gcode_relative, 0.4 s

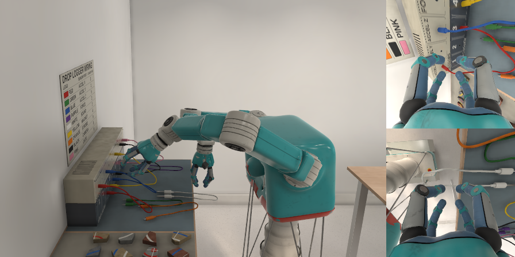R 359 42 49, 8 1 -100, 65 -75 5, 32, tips 0 -23 123, 22 0 123, 0 22 123, -22 0 123. L 623 148 162, 75 -6 -66, -52 -67 -54, 34, tips 0 24 123, 24 0 123, 0 -23 123, -23 0 123. Base. Camera 521 1290 650, -10 -95 -29, -100 10 2

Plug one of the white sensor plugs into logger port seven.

T1 G91 G1 X35.4 Y-15.1 Z8.3 A-1.3 B-13.3 C0.1 S31.9
T2 G91 G1 X0.0 Y0.0 Z0.0 A0.0 B0.0 C0.0 S33.6
